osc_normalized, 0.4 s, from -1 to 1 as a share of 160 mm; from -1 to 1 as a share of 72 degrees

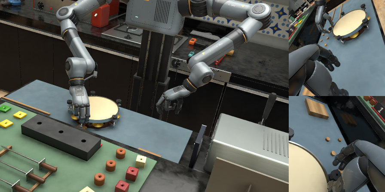R 593 -119 75, -1 0 -100, 77 64 -1, 36, tips 16 21 123, 26 73 125, 6 73 124, -13 41 61. L 455 223 141, 0 0 -100, -45 89 0, 55, tips 16 -11 123, 27 -83 125, 6 -83 125, -13 -40 66. Base. Camera 1590 371 815, -85 -20 -48, -30 94 14

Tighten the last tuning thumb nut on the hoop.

[0.004, -0.026, 0.002, -0.004, -0.001, 0.384, 0.32, -0.011, 0.017, 0.006, 0.000, 0.000, 0.000, 0.000, -0.027, 0.004, 0.002, -0.006, 0.032, 0.006, -0.004, -0.001, 0.000, 0.000, 0.000, -0.16, 0.000, 0.000, 0.000, 0.000, 0.000, 0.000, 0.000, 0.000, 0.000, 0.000, 0.000, 0.000, 0.000, 0.000, 0.001]
